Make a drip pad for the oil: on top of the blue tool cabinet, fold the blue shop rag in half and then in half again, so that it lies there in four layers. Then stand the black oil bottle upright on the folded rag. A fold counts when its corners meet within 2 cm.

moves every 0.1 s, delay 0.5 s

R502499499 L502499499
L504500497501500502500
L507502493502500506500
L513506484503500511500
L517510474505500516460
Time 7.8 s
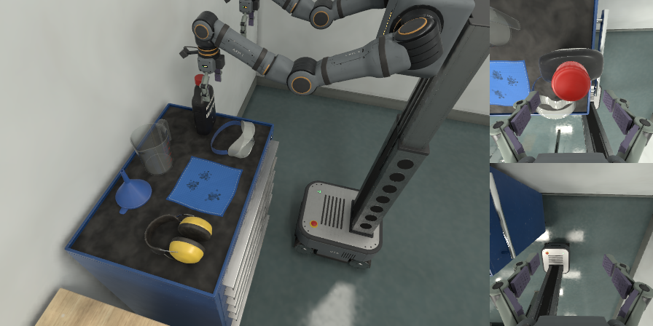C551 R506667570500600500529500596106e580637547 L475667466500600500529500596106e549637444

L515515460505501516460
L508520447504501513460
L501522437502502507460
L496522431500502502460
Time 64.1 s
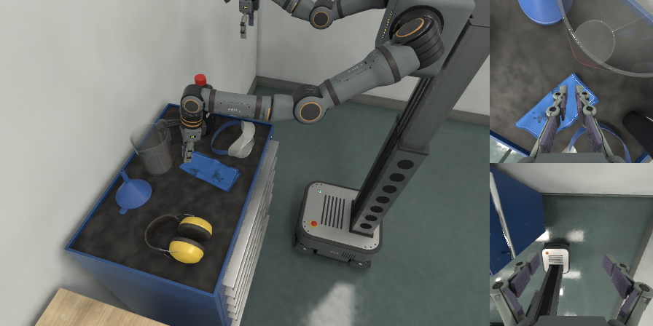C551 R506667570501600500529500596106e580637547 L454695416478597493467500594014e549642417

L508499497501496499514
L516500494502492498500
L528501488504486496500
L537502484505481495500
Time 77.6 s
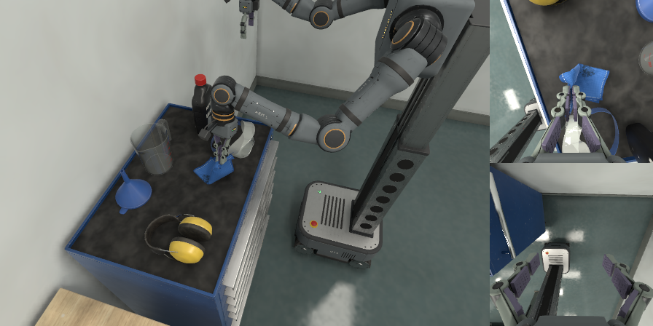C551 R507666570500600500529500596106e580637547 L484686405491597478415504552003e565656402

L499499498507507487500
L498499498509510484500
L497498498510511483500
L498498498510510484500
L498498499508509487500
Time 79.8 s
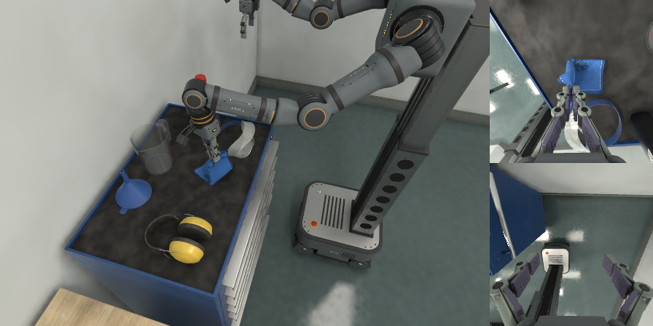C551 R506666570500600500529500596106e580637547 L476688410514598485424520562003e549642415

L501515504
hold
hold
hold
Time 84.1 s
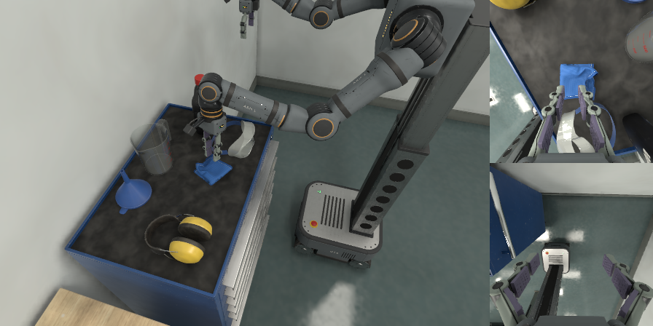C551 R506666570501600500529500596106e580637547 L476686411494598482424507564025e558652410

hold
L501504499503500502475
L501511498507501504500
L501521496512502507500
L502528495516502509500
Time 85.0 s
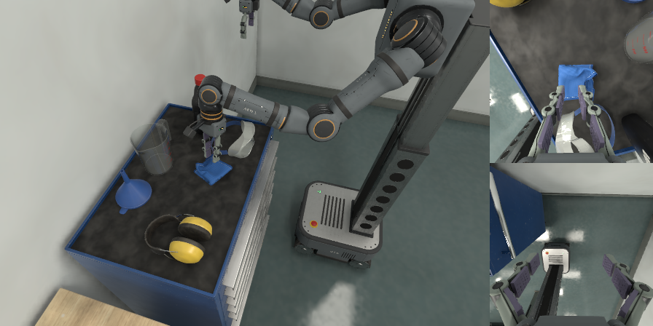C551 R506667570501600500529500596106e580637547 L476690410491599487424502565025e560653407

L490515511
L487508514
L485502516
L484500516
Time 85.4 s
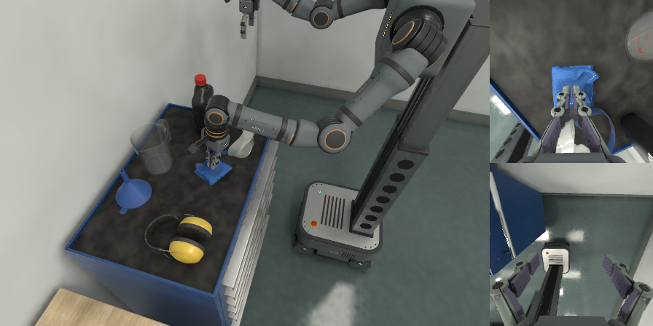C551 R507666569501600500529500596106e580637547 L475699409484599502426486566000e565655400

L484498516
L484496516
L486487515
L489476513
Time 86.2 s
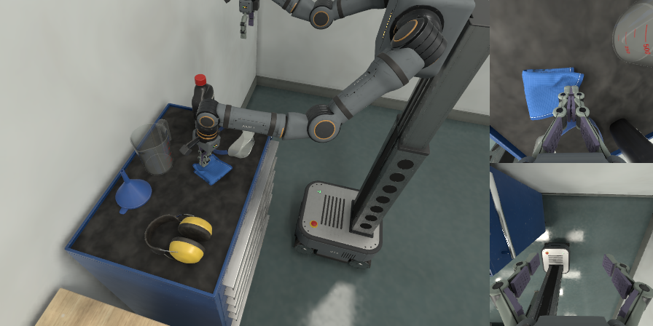C551 R506667570500600500529500596106e580637547 L466703418483598504426484566000e558651410

L507475506
hold
hold
hold
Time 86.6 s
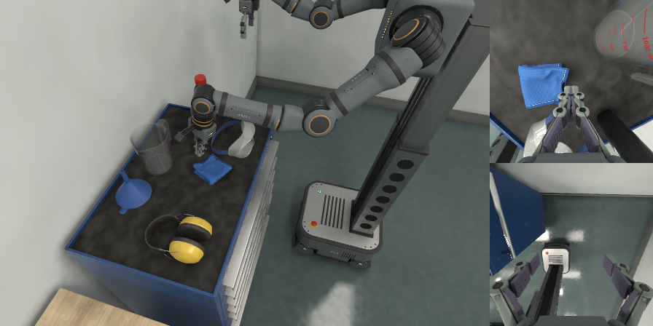C551 R506667570501600500529500596106e580637547 L465691422482598504426484566000e556650411

hold
hold
L503494502499503501540
L503490504499507502540
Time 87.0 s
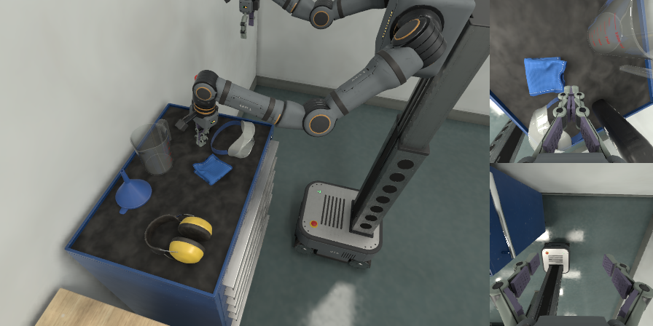C551 R506667570501600500529500596106e580637547 L466685423482598504426484566000e555649412

L504483507499513504540
L504478509499518506540
L505474511498521507540
L505473512498522508540
L505473513498523508527
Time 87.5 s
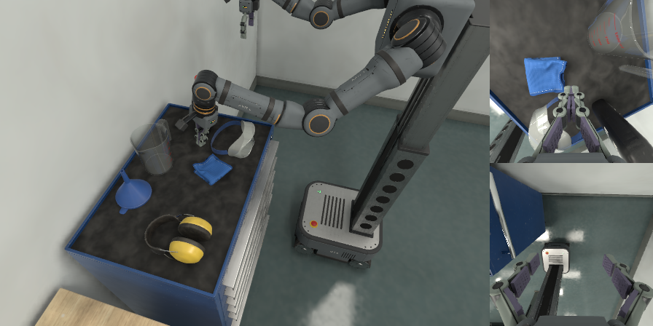C551 R506666570501600500529500596106e580637547 L466684423482598504427484567001e555649412

L505473513498523508500
L505473514499523507500
L505473514498522507500
L505474514498522507500
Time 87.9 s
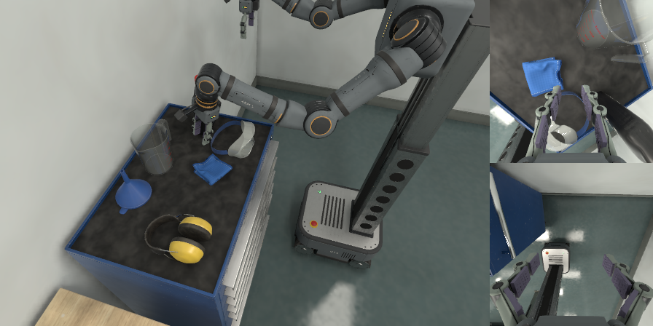C551 R506667570501600500529500596106e580637547 L467678426477597506442481579052e557651410

L505474515498522508500
L505475516498522508500
L505476517498522508500
L505477518498522508500
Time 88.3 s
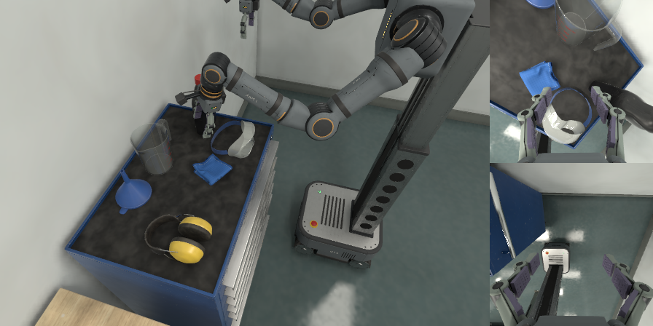C551 R506667570501600500529500596106e580637547 L468670430471595511465479591072e557651409

L504478519498522508500
L504480521498523508500
L504481523498523508500
L504482524498522508500
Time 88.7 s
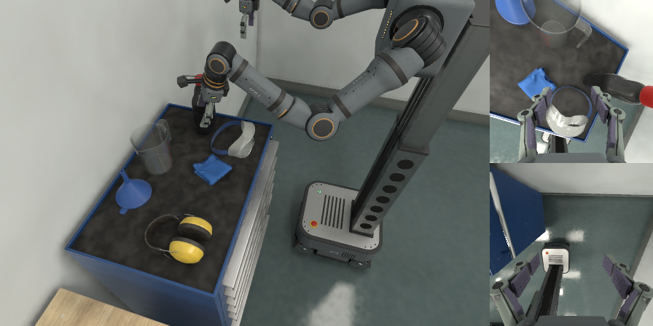C551 R506667570501600500529500596106e580637547 L470662435466593516489479597072e557651409

L503483525498522509500
L503484525498522509500
L503485526498522509500
L502485527498522509500
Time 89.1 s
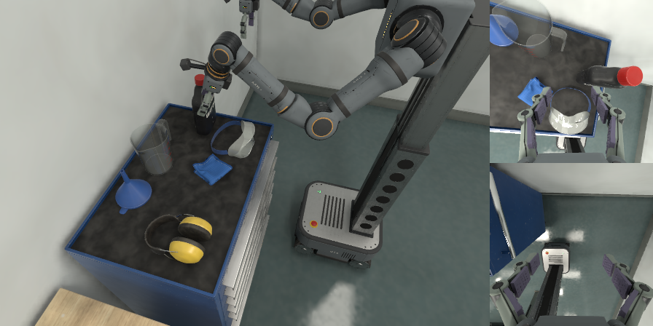C551 R506667570501600500529500596106e580637547 L470655441463590523515482597072e557650410

L502486527497522509500
L501487528497522509500
L501488527497521509500
L501489524498518508500
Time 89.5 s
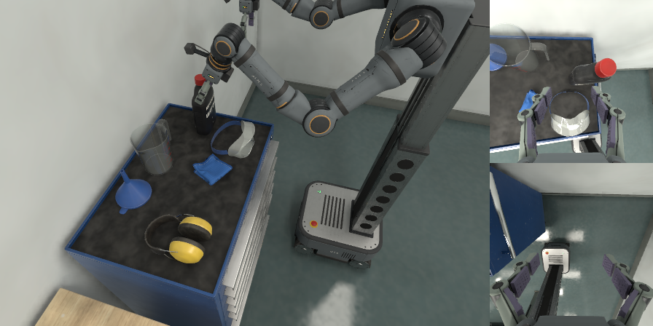C551 R506667570501600500529500596106e580637547 L471651448461587530539487591072e556650414

L501492519499514506500
L501495512499509504500
hold
L501498502500502501500
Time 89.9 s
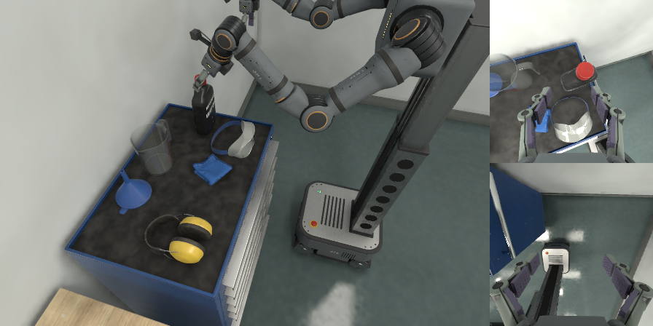C551 R506667570501600500529500596106e580637547 L471647457461584537561494579072e554650419

hold
hold
hold
L499504502
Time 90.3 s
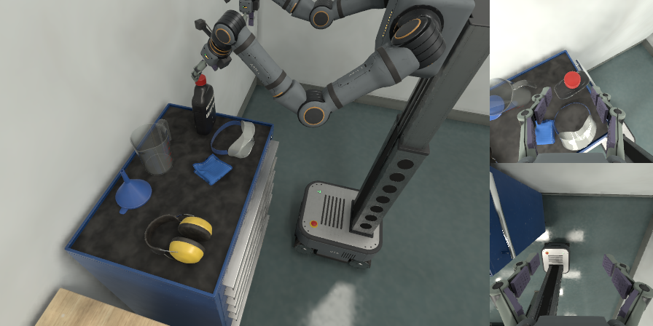C551 R506667570501600500529500596106e580637547 L471644463461582541572500569072e554649422

L497510506
L493519510
L490525514
L488528515
L488526514
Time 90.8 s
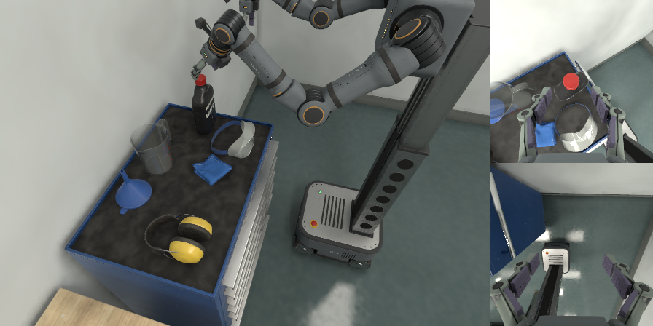C551 R506667570501600500529500596106e580637547 L471644463461582542573500568072e554649422

L491521512
L494516508
L497510505
hold
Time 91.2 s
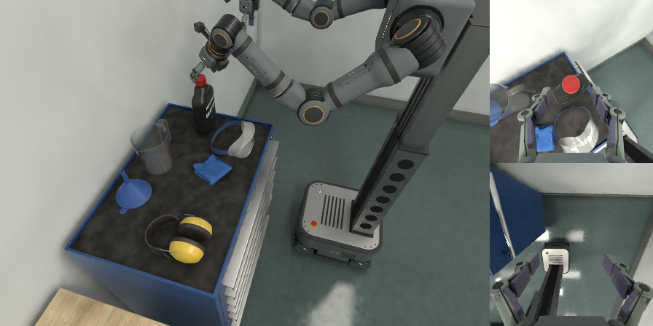C551 R506667570500600500529500596106e580637547 L468650466461582542573500568072e555651425

hold
hold
L502499500500500501460
L502498500500500501460
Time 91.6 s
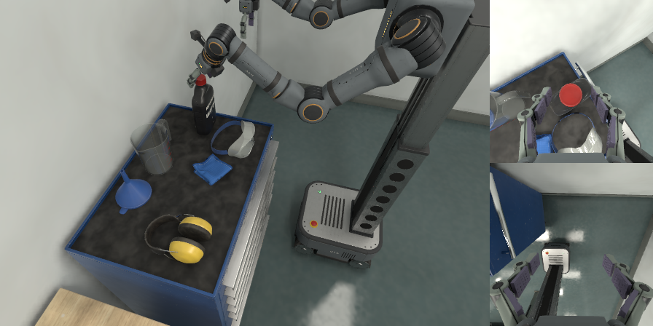C551 R506667570500600500529500596106e580637547 L465657470461582542573500568072e556651428

L502498500500500500460
hold
L501499500501500500460
L501499500500500500460
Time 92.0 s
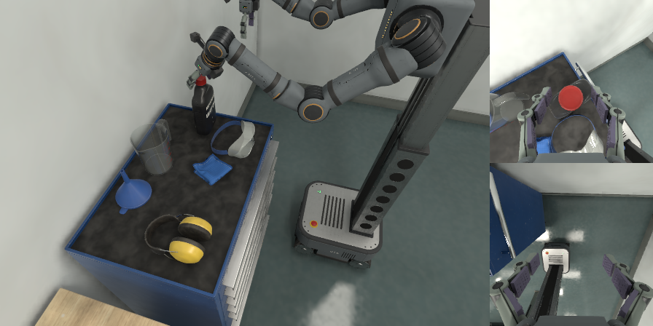C551 R506667570501600500529500596106e580637547 L464658470461582542573500568072e556651428

L501499500500500500460
hold
hold
L502499500
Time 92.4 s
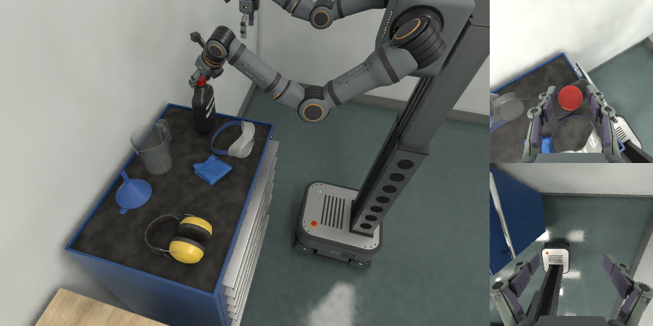C551 R506667570501600500529500596106e580637547 L465658470461582542573500568041e556651428

hold
hold
L502491500
L502481500
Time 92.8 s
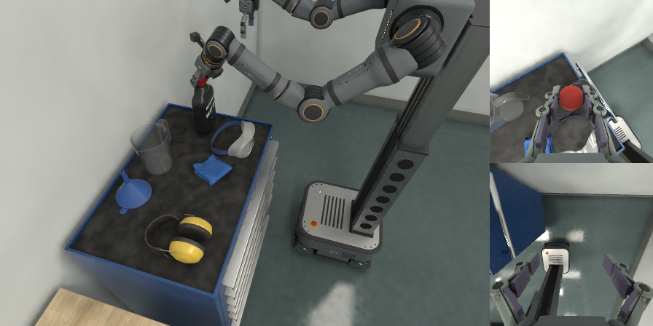C551 R506667570501600500529500596106e580637547 L464658470461582542573500568037e556651428

L502466497
L502454492500502501500
L505454472501506502500
L506464452500511501500
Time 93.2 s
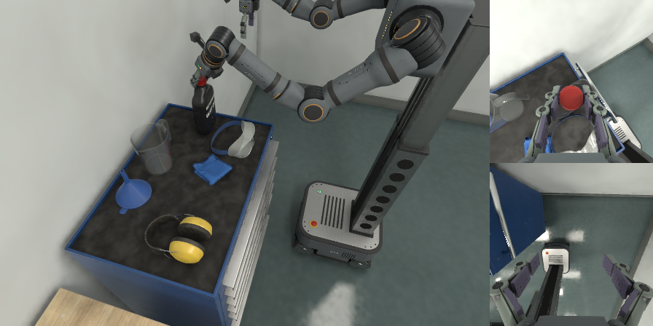C551 R506667570501600500529500596106e580637547 L464658470461582542573500568037e556651428

L507474435500514501500
L507482426499516501500
L508487424500516501500
L510490425499516501500
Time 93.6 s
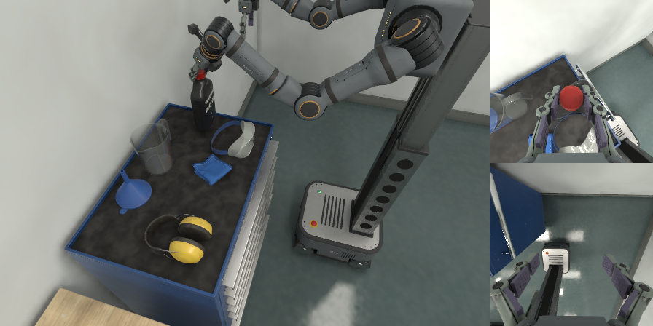C551 R506667570501600500529500596106e580637547 L464648468462582543574499567037e552647427

L512493426499516501500
L514495428499515501500
L515500431499514501500
L514504437499513500500
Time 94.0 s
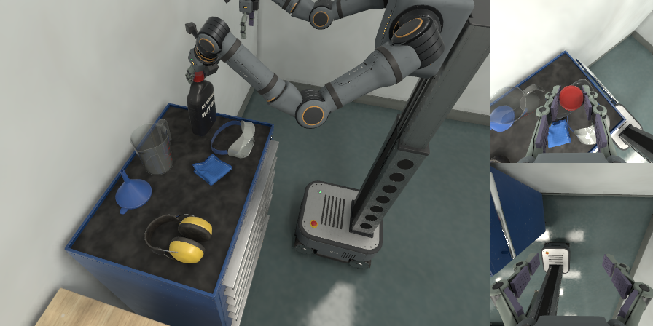C551 R506667569501600500529500596106e580637547 L466642447469582549584499554037e550641408

L511508455499509500500
L507510475
L505507492
hold
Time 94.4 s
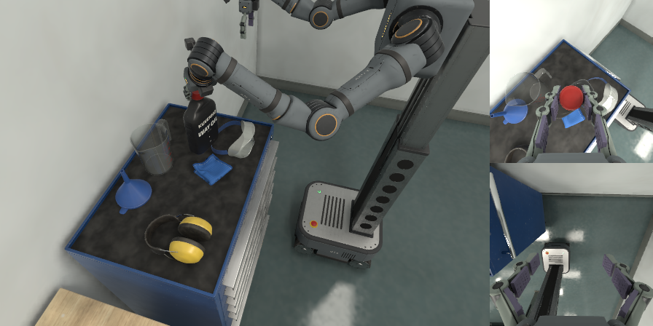C551 R506667570501600500529500596106e580637547 L469641425478582553592500539037e553635392

hold
hold
hold
hold
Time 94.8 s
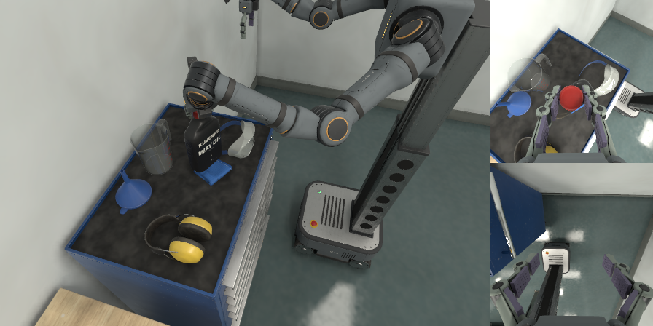C551 R506666569501600500529500596106e580637547 L470645413482582555595500531037e555633386

hold
hold
L503495503
hold
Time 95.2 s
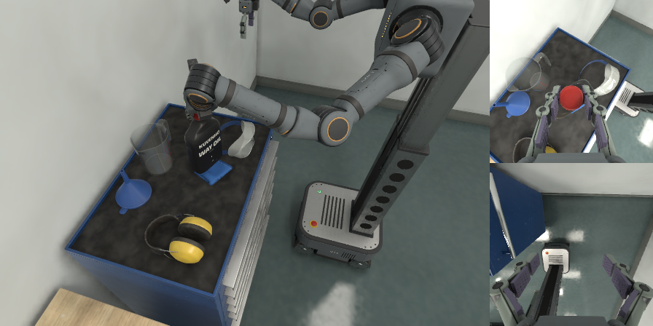C551 R506667570501600500529500596106e580637547 L471646413482582554595500531037e556633386

hold
hold
hold
L504498500
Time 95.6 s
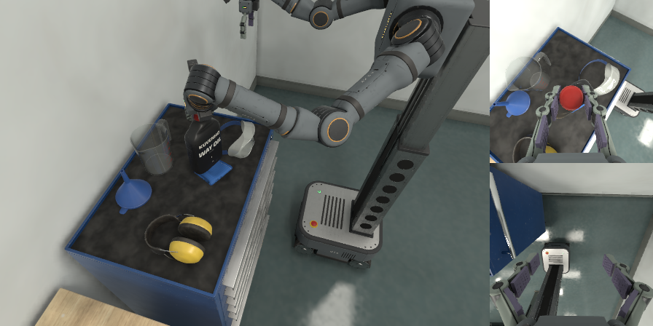C551 R506667569501600500529500596106e580637547 L471646413482582554595500531037e556633386

L504500501
L504502501
L504502501
L504503501
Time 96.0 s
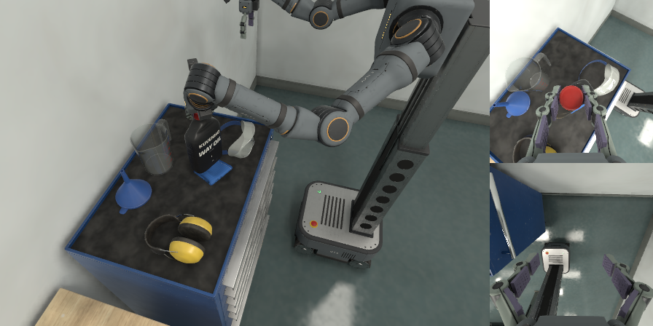C551 R506667570501600500529500596106e580637547 L471646413482582554595500531037e555633386

L504503501
L504504501
L503503501
L503503501
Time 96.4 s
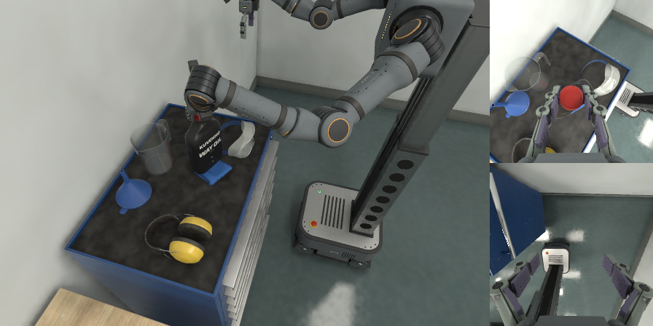C551 R506667569501600500529500596106e580637547 L471647413482582554595500531037e556634386

L503503501
L504503501
L504503501
L504503501
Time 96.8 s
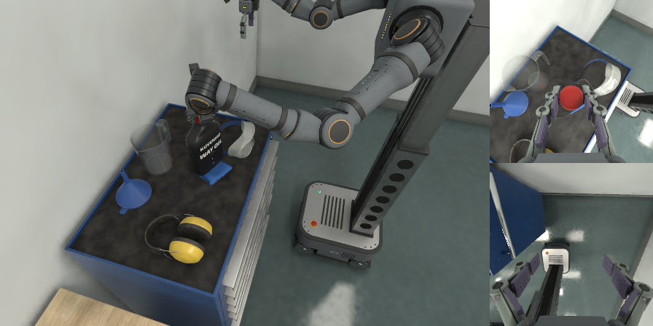C551 R506667569501600500529500596106e580637547 L471650414482582554595500531037e557635385

L503503501
L503503501
L503504501
L503504500
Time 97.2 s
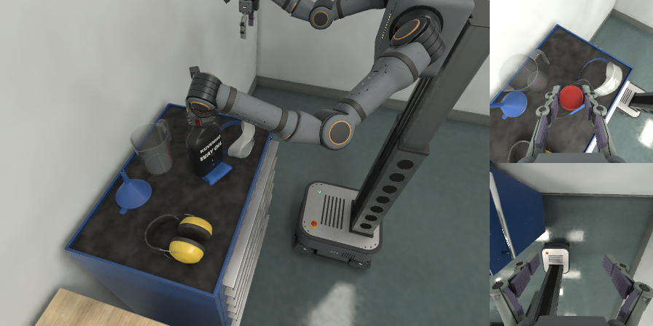C551 R506667569501600500529500596106e580637547 L471652414482582554595500531037e558636385

L503504500
L503503500
L503503501
L503503501
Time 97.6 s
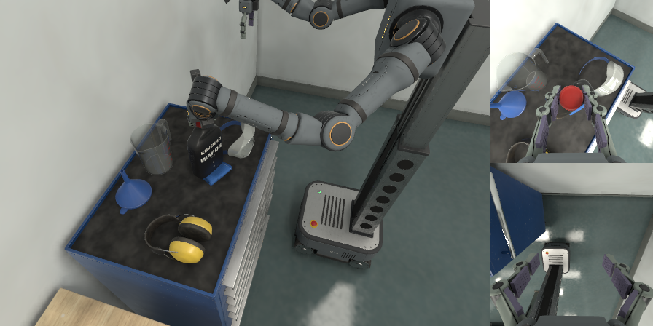C551 R506667569501600500529500596106e580637547 L471654414482582554595500531037e558636385

L503504501
L503503500
hold
L502496500
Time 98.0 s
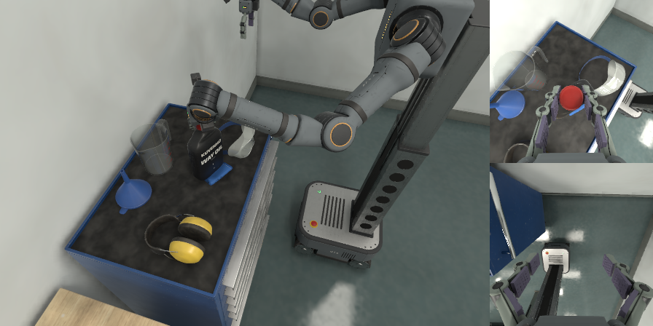C551 R506667569501600500529500596106e580637547 L471657414482582554595500531037e559637385

hold
hold
hold
hold
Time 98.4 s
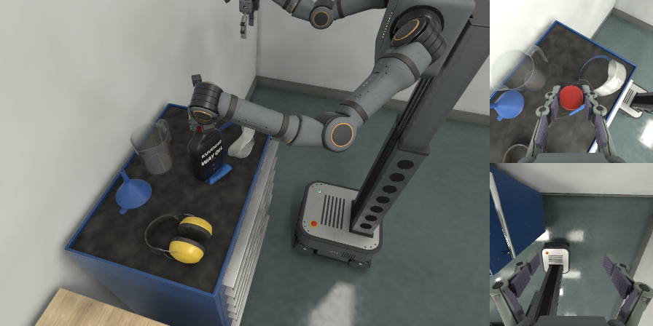C551 R507666570500600500529500596106e580637547 L471657414482582554595500531037e559637385

hold
hold
L503499501500500500539
hold
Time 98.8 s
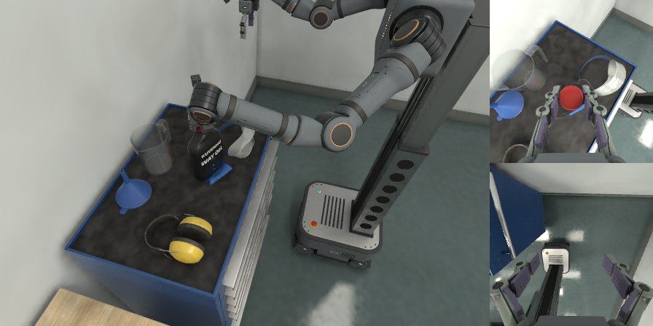C551 R506667569501600500529500596106e580637547 L471657414482582555595500531037e559637385

hold
hold
hold
hold
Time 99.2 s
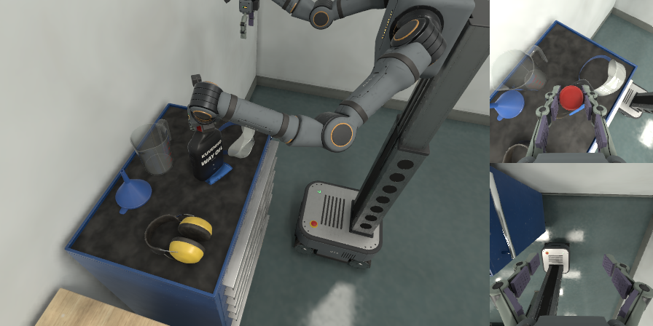C551 R506667569501600500529500596106e580637547 L471657414482582554595500531037e559637385

hold
hold
L502498501
L503493497
